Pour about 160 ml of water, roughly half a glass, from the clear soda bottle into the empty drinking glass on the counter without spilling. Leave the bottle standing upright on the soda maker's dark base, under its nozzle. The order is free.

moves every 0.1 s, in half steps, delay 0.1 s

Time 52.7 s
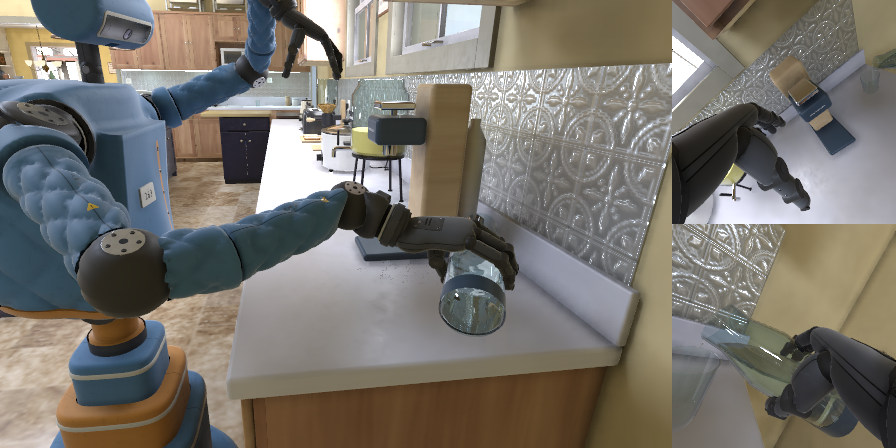C519 R551561380558581499573447458065t517508623i528593625m506585625r484589621e442541343 L484489494500600500401500487096t517513622i529394623m506393625r482393621e437486551

Rt503544490i498475499m500477495
R496492502496500500500
hold
Ri498475499m500476495
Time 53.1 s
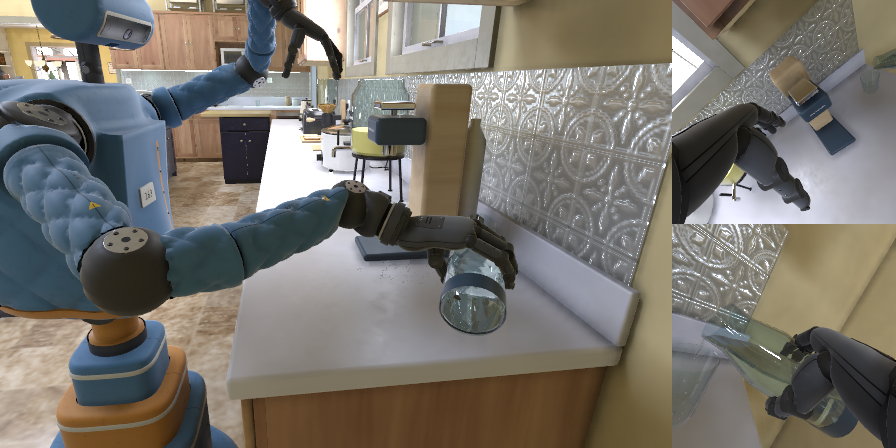C519 R551561380558582496574446459063t517508622i528591625m506585625r484588621e443541343 L484489494500600500401500487096t517513622i529394623m506393625r482393621e437486551

R494492500498500502500
hold
R496492502496500500500
hold
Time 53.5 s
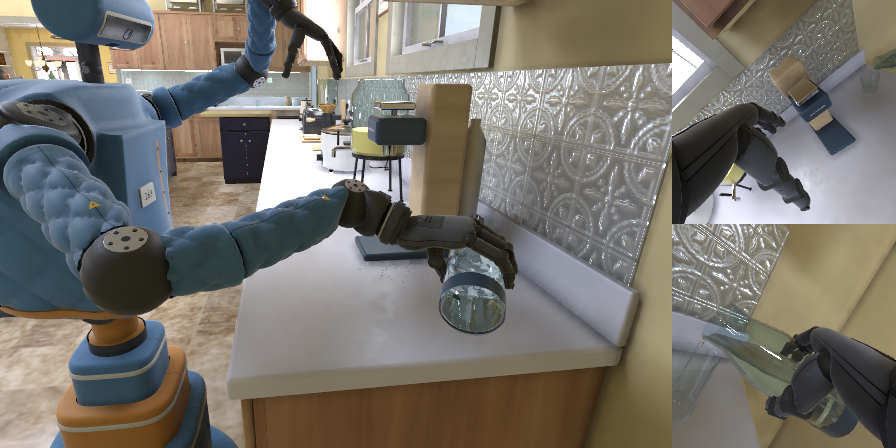C519 R551561380557582495574446460063t517508622i528591625m506585625r484588621e443541343 L484489494500600500401500487096t517513622i529394623m506393625r482393621e437486551

hold
R496492502498500502500
R496492502496500502500
hold
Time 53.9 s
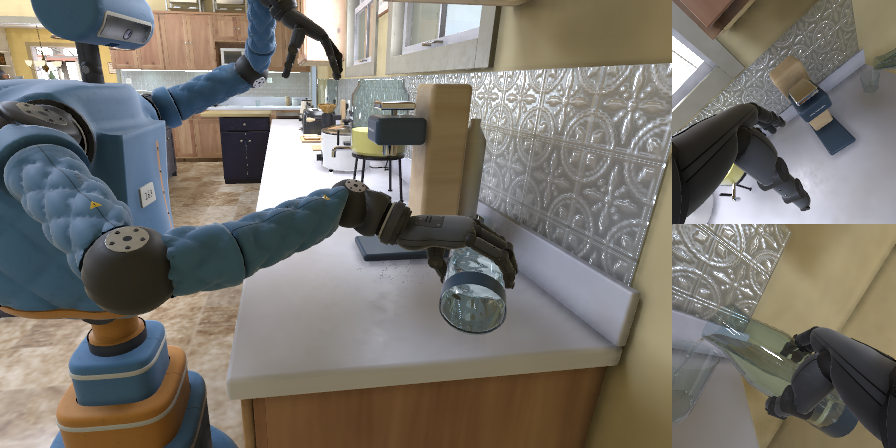C519 R551561380556582494574446460063t517508622i528591625m506585625r484588621e443541344 L484489494500600500401500487096t517513622i529394623m506393625r482393621e437486551

hold
R496494502498500500500
hold
R496494502496500502500
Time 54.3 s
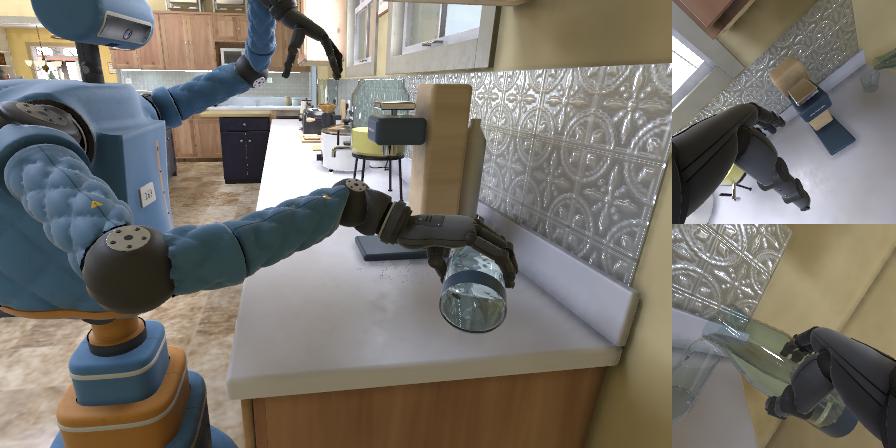C519 R551561380556582493574446461063t517508622i528591625m506585625r484588621e443541344 L484489494500600500401500487096t517513622i529394623m506393625r482393621e437486551

R496492502
hold
hold
hold
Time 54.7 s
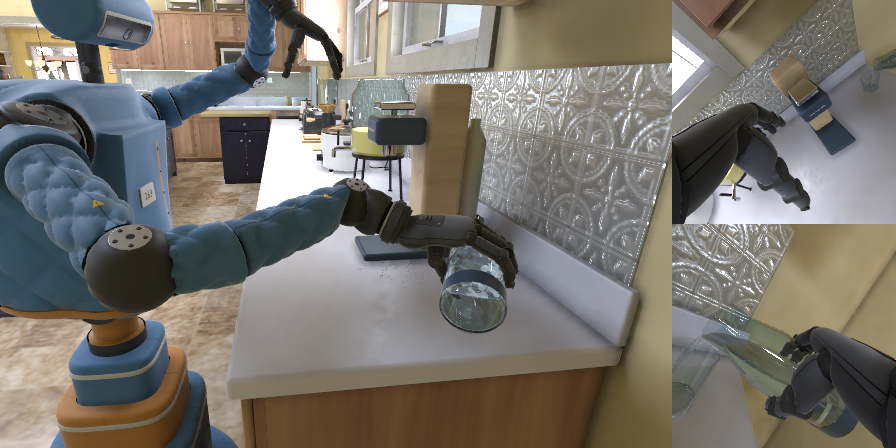C519 R551561380556583492575446462063t517508622i528591625m506585625r484588621e443541344 L484489494500600500401500487096t517513622i529394623m506393625r482393621e437486551

hold
hold
hold
hold
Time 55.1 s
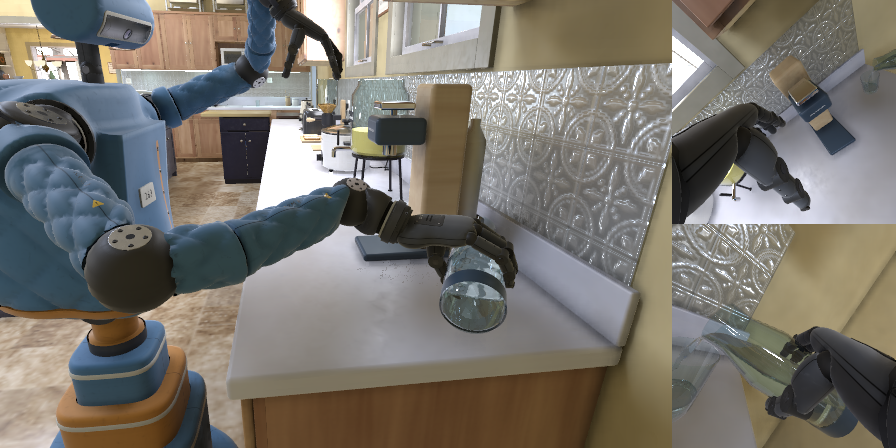C519 R551561380556583492575446462063t517508622i528591625m506585625r484588621e443541344 L484489494500600500401500487096t517513622i529394623m506393625r482393621e437486551

hold
hold
hold
hold
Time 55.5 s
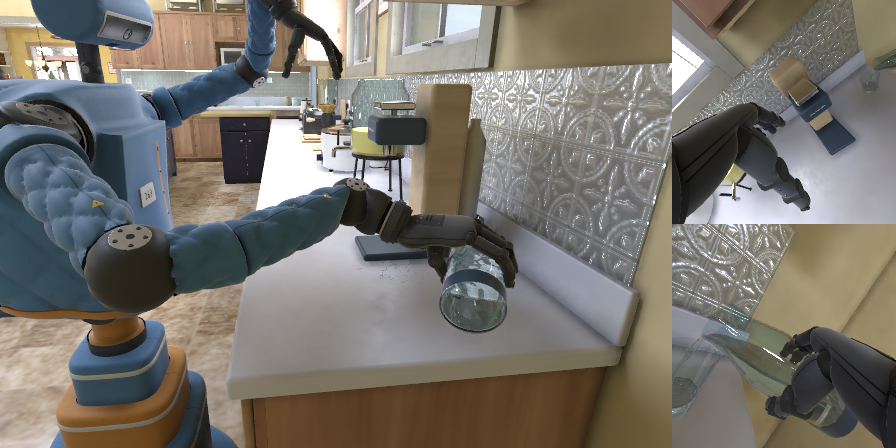C519 R551561380556583492575446462063t517508622i528591625m506585625r484588621e443541344 L484489494500600500401500487096t517513622i529394623m506393625r482393621e437486551

hold
hold
hold
hold
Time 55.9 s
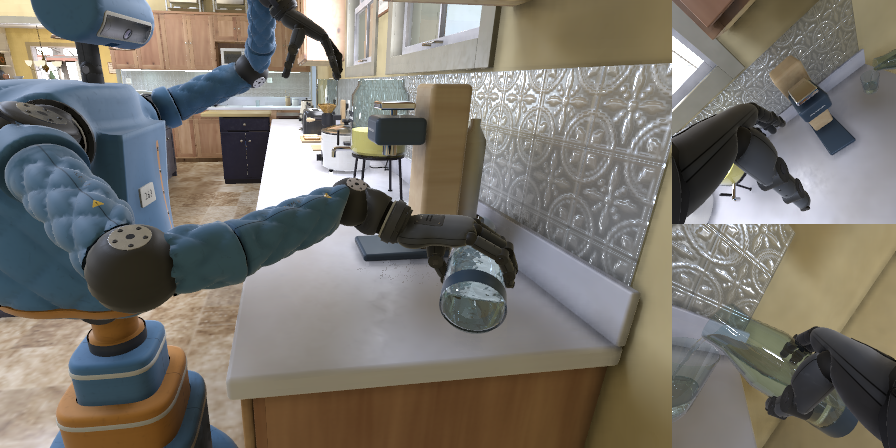C519 R551561380556583492575446462063t517508622i528591625m506585625r484588621e443541344 L484489494500600500401500487096t517513622i529394623m506393625r482393621e437486551

hold
hold
R496492502498500500500
hold
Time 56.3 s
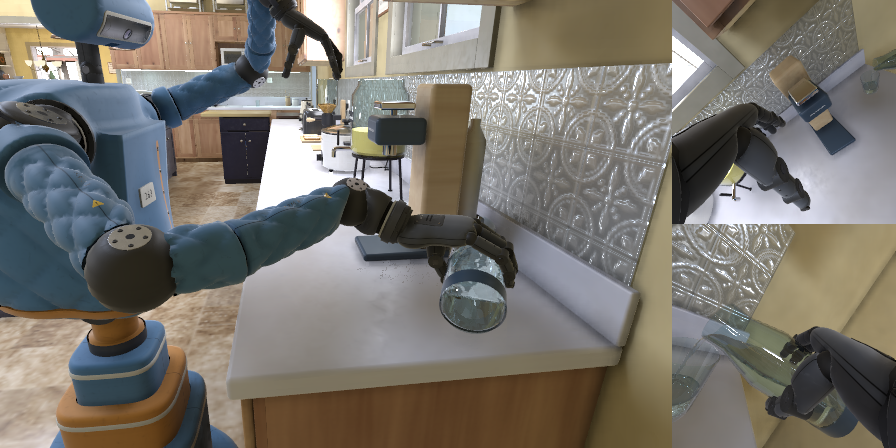C519 R551561380556583492575446462063t517508622i528591625m506585625r484588621e443541344 L484489494500600500401500487096t517513622i529394623m506393625r482393621e437486551

hold
R496494502498500502500
R496494502496500502500
hold
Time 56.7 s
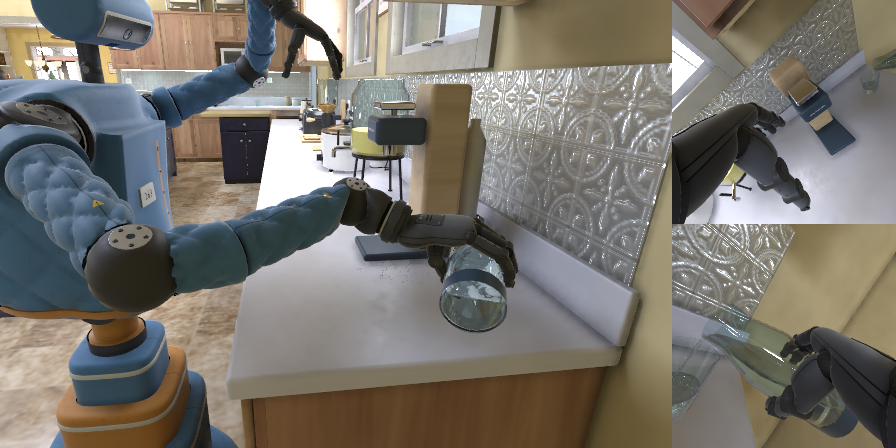C519 R551561380555583491575446462063t517508622i528591625m506585625r484588621e444541344 L484489494500600500401500487096t517513622i529394623m506393625r482393621e437486551

hold
R496492502498500500500
hold
hold
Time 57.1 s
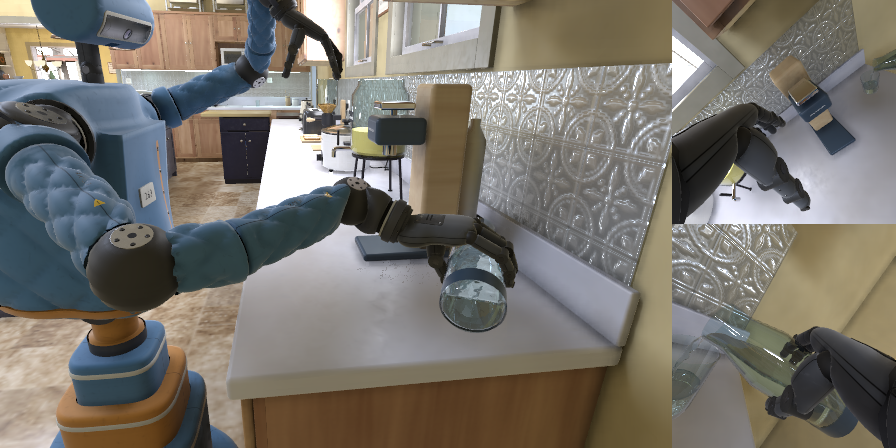C519 R551561380555583490575446463063t517508622i528591625m506585625r484588621e444540344 L484489494500600500401500487096t517513622i529394623m506393625r482393621e437486551

R496494502498500500500
hold
R496492500498500502500
R496492500
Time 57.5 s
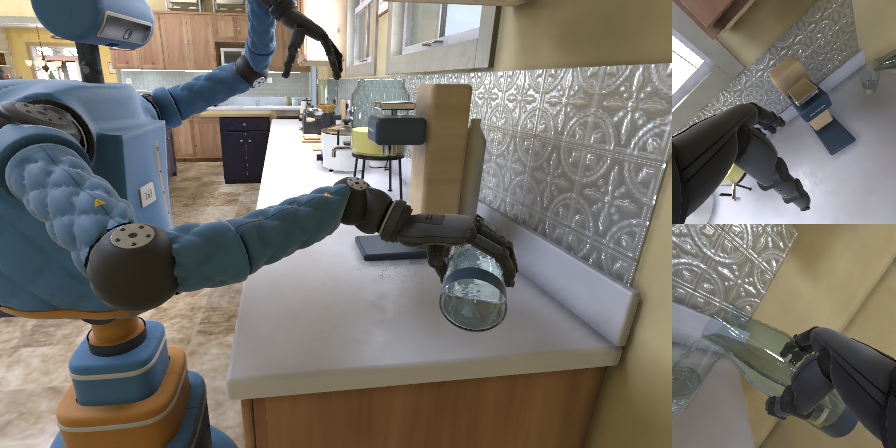C519 R551561380555583490575446463063t517508622i528591625m506585625r484588621e444540344 L484489494500600500401500487096t517513622i529394623m506393625r482393621e437486551

R496492502498500500500
hold
R496494502498500500500
hold
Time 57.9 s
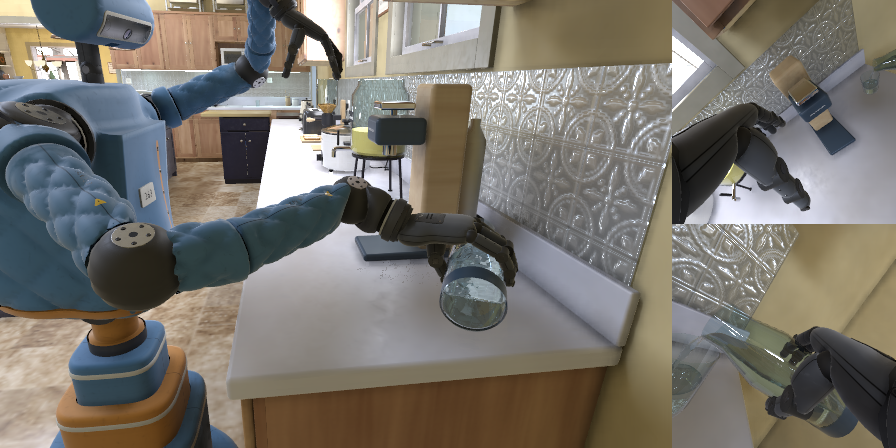C519 R551561380554583489576446464063t517508622i528591625m506585625r484588621e444540345 L484489494500600500401500487096t517513622i529394623m506393625r482393621e437486551

R496494502496500502500
hold
hold
hold
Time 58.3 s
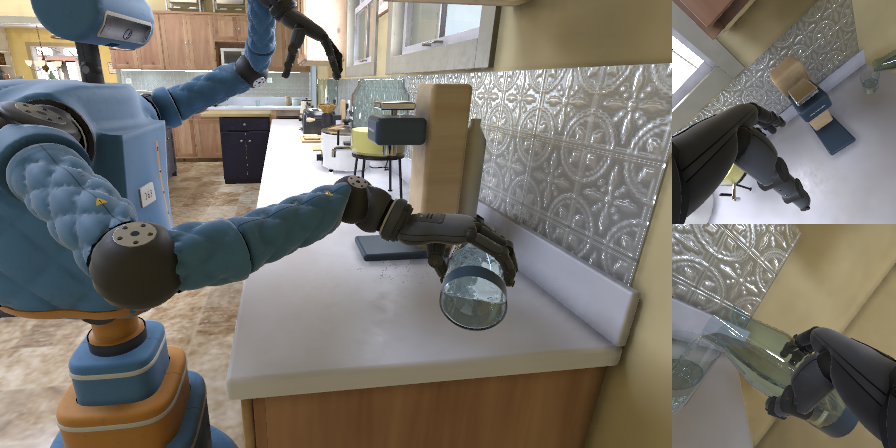C519 R551561380554583488576446465063t517508622i528591625m506585625r484588621e444540345 L484489494500600500401500487096t517513622i529394623m506393625r482393621e437486551

hold
hold
R496492502504500498500
R496492500510500495500
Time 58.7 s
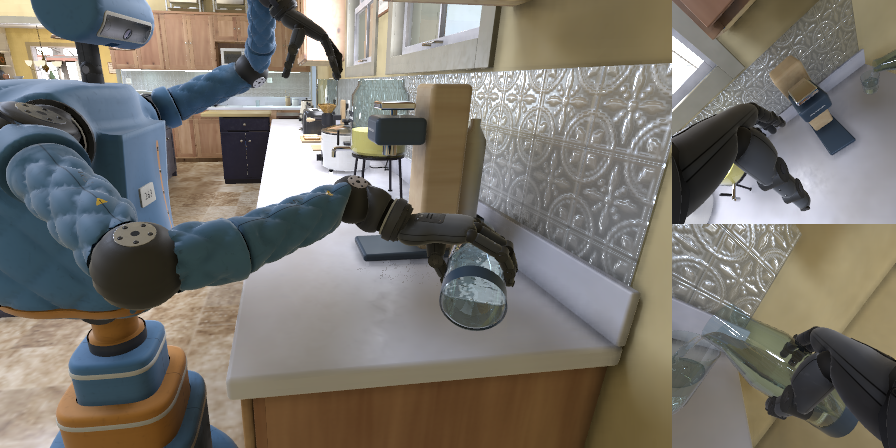C519 R551561380554583488576446465063t517508622i528591625m506585625r484588621e444540345 L484489494500600500401500487096t517513622i529394623m506393625r482393621e437486551

R496494500514500493500
R496494502518500493500e494502494
R496494502520500493500
R496492502521500490500
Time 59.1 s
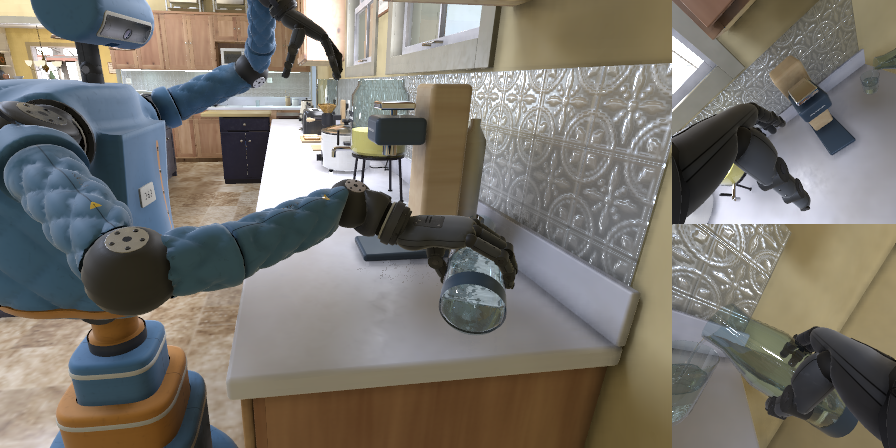C519 R551561380557582496574446459063t517508622i528591625m506585625r484588621e443541343 L484489494500600500401500487096t517513622i529394623m506393625r482393621e437486551

R496494502523500490500
R496494500523500490500
R496494500521500490500
R496494502518500493500
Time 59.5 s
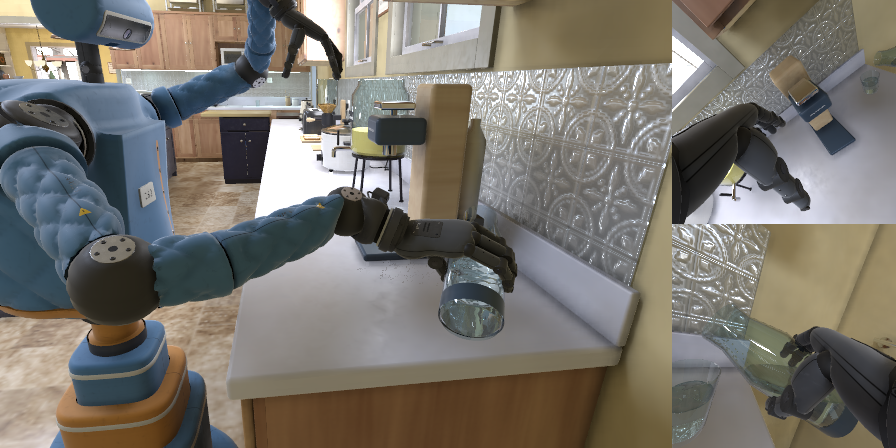C519 R552561380563577511570449450063t517508622i528591625m506585625r484588621e440543341 L484489494500600500401500487096t517513622i529394623m506393625r482393621e437486551

R496492502514500493500
R496492500510500495500
R496492500506500498500
hold
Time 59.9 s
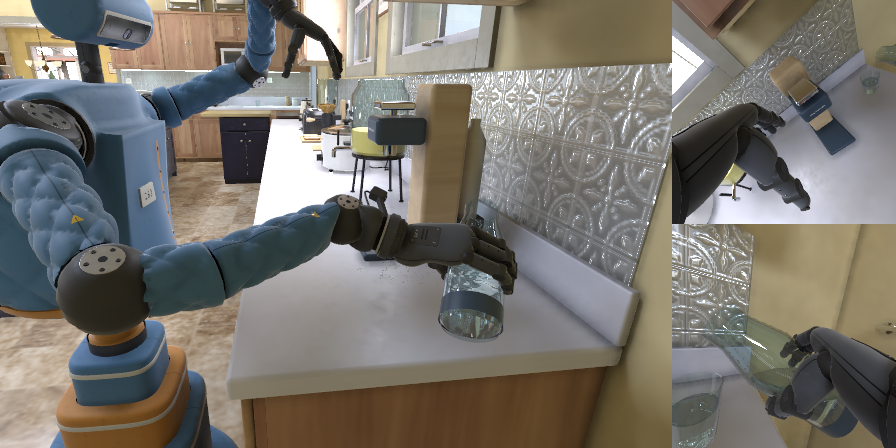C519 R552560381567571520567452443063t517508622i528591625m506585625r484588621e438545340 L484489494500600500401500487096t517513622i529394623m506393625r482393621e437486551

R496494502500500500500
hold
R496494502
hold
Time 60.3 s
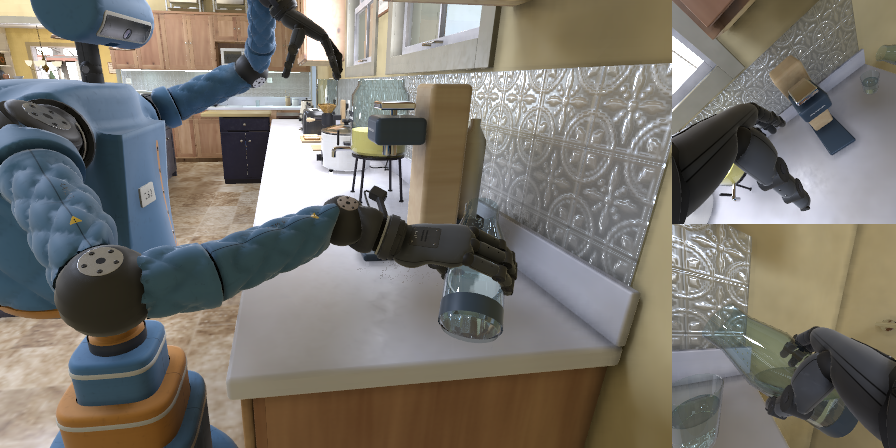C519 R552560381568571521567453443063t517508622i528591625m506585625r484588621e438545340 L484489494500600500401500487096t517513622i529394623m506393625r482393621e437486551

hold
R493494509504500498500
R487494515510500495500e500504500
R482494523516500493500e496510500
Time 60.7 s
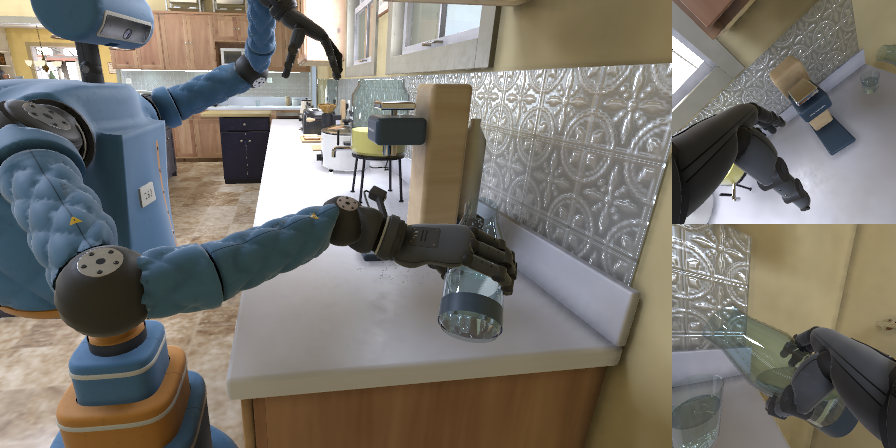C519 R551560382568569523567454441063t517508622i528591625m506585625r484588621e437546340 L484489494500600500401500487096t517513622i529394623m506393625r482393621e437486551

R480492528521500490500e492518503
R474494536529500488500e490526507
R473496540531502486500e491530509
R471496542531502486500e491532513 L496498502
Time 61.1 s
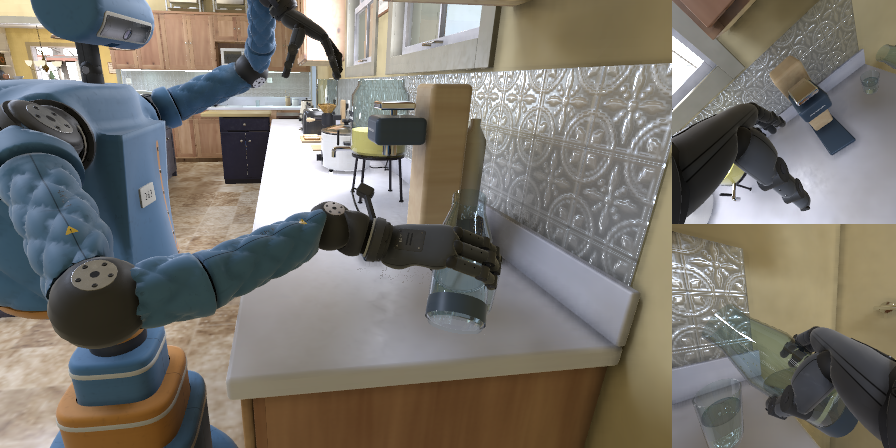C519 R548560387573560533563459434063t517508622i528591625m506585625r484589621e435549340 L484489494500600500401500487096t517513622i529394623m506393625r482393621e437486551

R471494542533500486500e489536515
R471494542533500486500e489538519
R471496542533502486500e490540523
R469496546533502486500e490542527
